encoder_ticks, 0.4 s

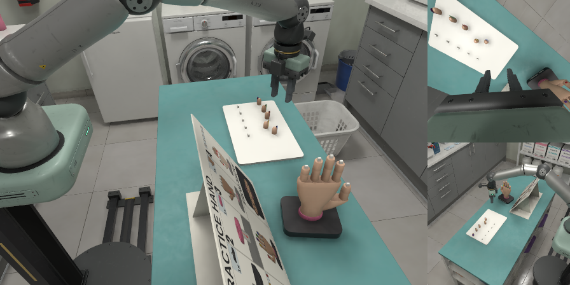R joints 6 57 31 61 -27 69 -16, 702 98 203, 0 0 -100, 62 -78 0, 36. Torso joints 593. Base. Camera 451 -583 623, 6 77 -64, 99 -12 -5
2122,2691,2398,2747,1741,2830,1864,36,593,0,0,2048

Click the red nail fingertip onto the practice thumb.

2021,2783,2416,2647,1694,2840,1756,36,594,0,0,2048
